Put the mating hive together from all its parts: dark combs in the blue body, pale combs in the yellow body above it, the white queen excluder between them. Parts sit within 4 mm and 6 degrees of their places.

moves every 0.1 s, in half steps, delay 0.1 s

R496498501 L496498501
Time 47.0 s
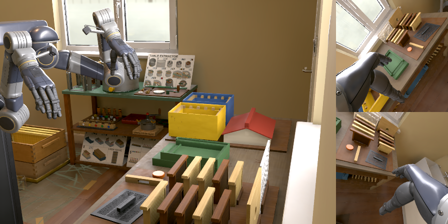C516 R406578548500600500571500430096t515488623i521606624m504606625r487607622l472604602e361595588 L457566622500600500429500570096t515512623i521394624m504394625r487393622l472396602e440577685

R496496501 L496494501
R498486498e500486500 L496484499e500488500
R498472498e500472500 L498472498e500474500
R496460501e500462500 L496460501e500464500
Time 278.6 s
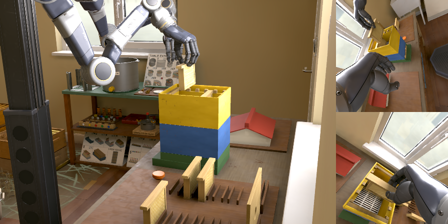C516 R518551598508600504593494464016t514530625i521560625m504561625r488560622l472557609e443552566 L503559678500600499486501599033t515477625i521429625m504429625r488429621l473427609e433538712

hold
R497498496
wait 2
R496504501
R496512503502500502500
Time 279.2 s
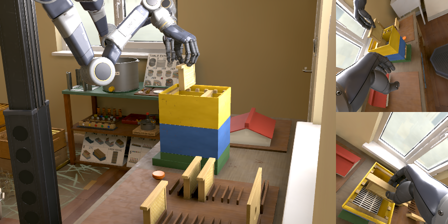C516 R518551598508600504593494464016t514530625i521560625m504561625r488560622l472557609e443552566 L503559678500600499486501599033t515477625i521429625m504429625r488429621l473427609e433538712

R494522503503502504500
R494530499503502506500
R496532499
R500530498502500500500t501515495m500499500
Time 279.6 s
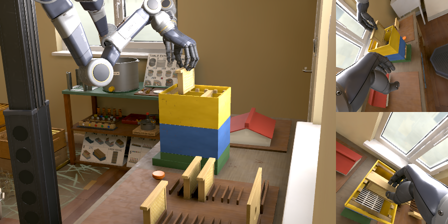C516 R517556599505600505593497463016t514530625i521560625m504561625r488560622l472557609e441553566 L503559678500600499486501599033t515477625i521429625m504429625r488429621l473427609e433538712

R498532498
R498532498
R498532498
R497532496
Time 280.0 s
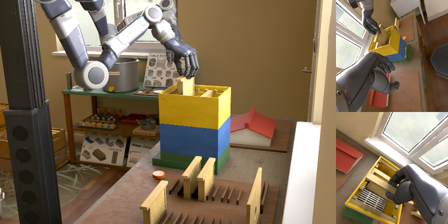C516 R517564599505600506593498463016t514530624i521560625m504561626r488560622l472557609e437555564 L503559678500600499486501599033t515477625i521429625m504429625r488429621l473427609e433538712

R495528497
R496524499
R498518498
R498512498
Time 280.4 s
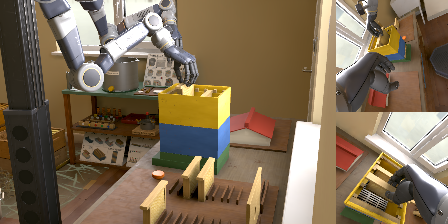C516 R517570599505600506593497463016t514530624i521560625m504561626r488560622l472557609e434556563 L503559678500600499486501599033t515477625i521429625m504429625r488429621l473427609e433538712

R497506496
hold
R498498498
hold
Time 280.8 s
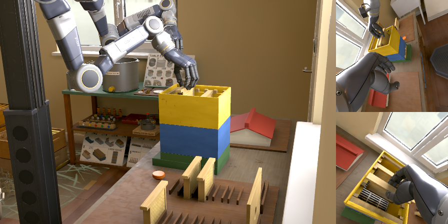C516 R517572599505600506593497463016t514530624i521560625m504561626r488560622l472557609e433556562 L503559678500600499486501599033t515477625i521429625m504429625r488429621l473427609e433538712

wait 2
R498502498
R498506498
R498510498
R498514498
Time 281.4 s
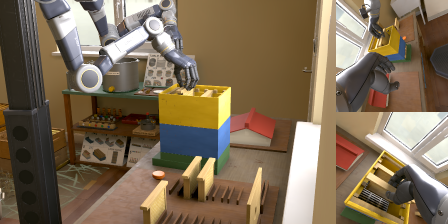C516 R517573599505600506593497463016t514530624i521560625m504561626r488560622l472557609e433557562 L503559678500600499486501599033t515477625i521429625m504429625r488429621l473427609e433538712

R497518496
R497518496
R497516496
R498512498
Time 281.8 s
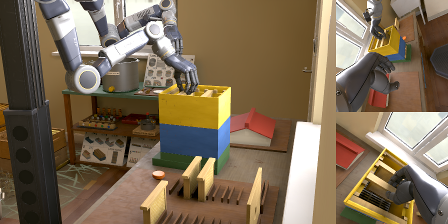C516 R517577599505600506593498463016t514530624i521560625m504561626r488560622l472557609e432557562 L503559678500600499486501599033t515477625i521429625m504429625r488429621l473427609e433538712

R498510498
R498506498
R498502498
hold
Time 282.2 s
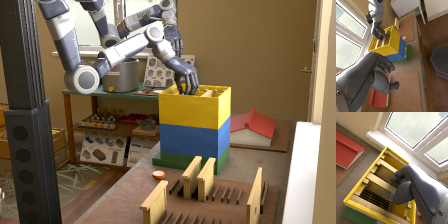C516 R518579599505600506593498463016t514530624i521560625m504561626r488560622l472557609e431557561 L503559678500600499486501599033t515477625i521429625m504429625r488429621l473427609e433538712

Rt502514496i499488496m500499500
hold
Rt501511497i500491497r500498499
Rt500504499i500497499m500500499r500499500
Rt500499500i500501500m500501500r500501500l500501500
Rt500498500i500502500m500503500r500502500l500503500
Rt500497500i500503500m500504500r500504500l500504500
Rt500496500i500504500m500505500r500505500l500505500
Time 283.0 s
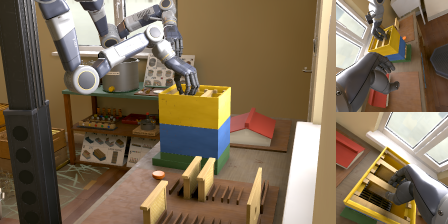C516 R518579599505600506593497463021t514527624i521562626m504564626r487562622l472559609e431557561 L503559678500600499486501599033t515477625i521429625m504429625r488429621l473427609e433538712

Rt500496500i500506500m500505500r500507500l500508500
Rt500499500l500509500
Rl500508500
Rt501501500
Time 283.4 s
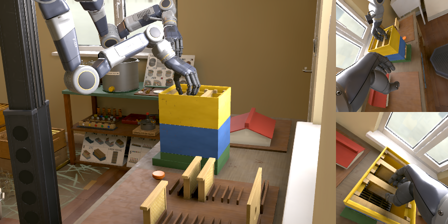C516 R518579599505600506593497463029t514524624i521568626m504568626r487569622l472568609e431557561 L503559678500600499486501599033t515477625i521429625m504429625r488429621l473427609e433538712

hold
hold
R497482496
R497462494
R497448482500498500500
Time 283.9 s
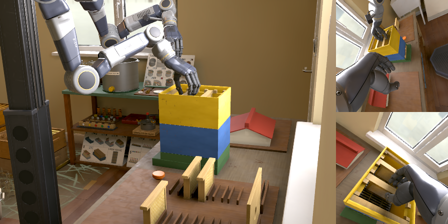C516 R517578599505600506593497463028t515525624i521568626m504569626r487569622l472571609e431557561 L503559678500600499486501599033t515477625i521429625m504429625r488429621l473427609e433538712

R493448465
R490464441498498498500
R489482423
R489490414500498498500
